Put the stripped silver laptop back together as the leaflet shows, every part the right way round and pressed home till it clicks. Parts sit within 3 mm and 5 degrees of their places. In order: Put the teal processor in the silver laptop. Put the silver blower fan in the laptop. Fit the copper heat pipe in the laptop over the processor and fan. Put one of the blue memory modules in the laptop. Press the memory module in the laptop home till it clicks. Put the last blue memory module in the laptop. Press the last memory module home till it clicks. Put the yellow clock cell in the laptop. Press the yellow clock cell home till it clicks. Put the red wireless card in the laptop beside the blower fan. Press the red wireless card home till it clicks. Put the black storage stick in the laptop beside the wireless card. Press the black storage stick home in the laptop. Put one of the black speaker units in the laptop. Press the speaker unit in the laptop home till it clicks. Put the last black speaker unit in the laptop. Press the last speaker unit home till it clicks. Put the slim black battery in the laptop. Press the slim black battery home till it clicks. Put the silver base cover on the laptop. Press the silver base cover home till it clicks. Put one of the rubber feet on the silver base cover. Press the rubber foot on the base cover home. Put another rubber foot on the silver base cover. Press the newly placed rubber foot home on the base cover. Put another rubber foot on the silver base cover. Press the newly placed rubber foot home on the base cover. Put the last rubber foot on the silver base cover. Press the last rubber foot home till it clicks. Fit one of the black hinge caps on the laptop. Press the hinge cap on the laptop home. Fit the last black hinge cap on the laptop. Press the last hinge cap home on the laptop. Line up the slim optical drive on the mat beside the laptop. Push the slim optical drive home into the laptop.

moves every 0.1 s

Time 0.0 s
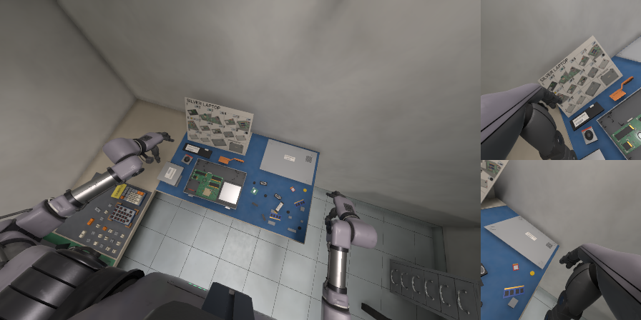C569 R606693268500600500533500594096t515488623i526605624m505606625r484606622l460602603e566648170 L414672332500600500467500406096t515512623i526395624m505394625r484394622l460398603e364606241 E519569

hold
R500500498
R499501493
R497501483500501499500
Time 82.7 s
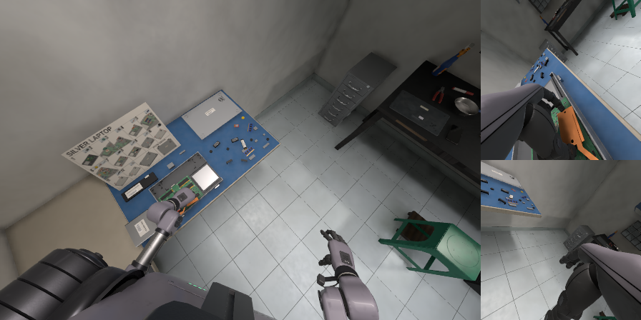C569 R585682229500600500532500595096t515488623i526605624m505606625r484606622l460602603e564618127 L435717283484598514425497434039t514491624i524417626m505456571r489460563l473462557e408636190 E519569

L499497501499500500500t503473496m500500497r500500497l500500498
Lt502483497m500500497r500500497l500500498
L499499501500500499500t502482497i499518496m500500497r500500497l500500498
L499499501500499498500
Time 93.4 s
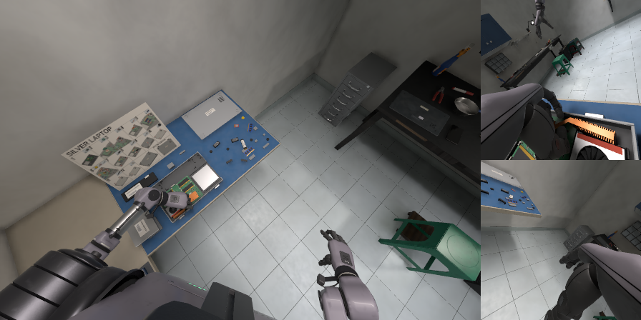C569 R585682229500600500532500595096t515488623i526605624m505606625r484606622l460602603e564618127 L429721274510600498401510505003t516467608i522440609m505457574r489460566l473462560e383630215 E519569

Li500505500
Lt500498500i500505500
Lt500498500i500505500
Lt500501500i500499500
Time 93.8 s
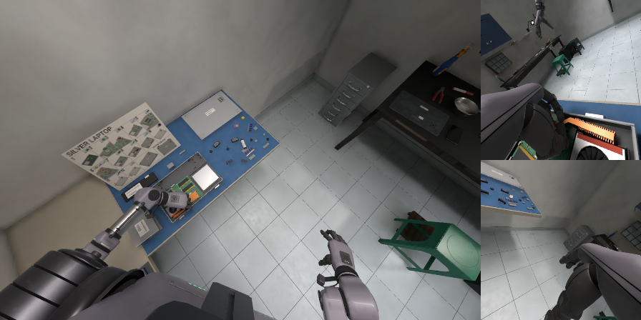C569 R585682229500600500532500595096t515488623i526605624m505606625r484606622l460602603e564618127 L430721274510600498401510505000t516463609i521446610m505457574r489460566l473462560e383630215 E519569

Lt500499498i500502498m500500499r500500499
Lt501495497i500505496m500500497r500500497l500500498
Lt501493496i499508495
Lt501495498i500505498m500500497r500500497l500500497
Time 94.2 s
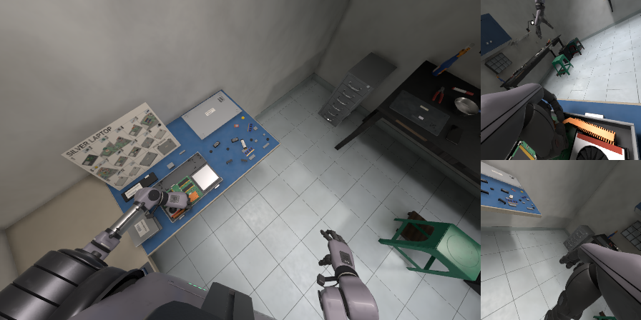C569 R585682229500600500532500595096t515488623i526605624m505606625r484606622l460602603e564618127 L429721274510600498401510505000t516462607i521447608m505457572r489460563l473462558e383630215 E519569

Lt500498499i500503499m500500497r500500497
L500499500m500500497l500500498
L500498500m500500497r500499498l500499498
L500497500t501497499m500500499
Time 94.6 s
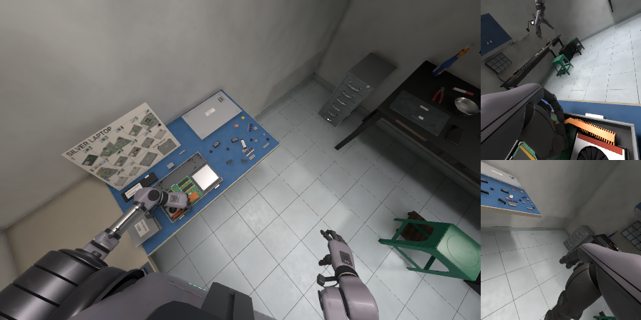C569 R585682229500600500532500595096t515488623i526605624m505606625r484606622l460602603e564618127 L429720274509600498401510505000t515462607i521447609m505456568r488459560l473462555e383630215 E519569

L500496500
L500496500
L500496500
L500497500t501496499i500505498m500500499
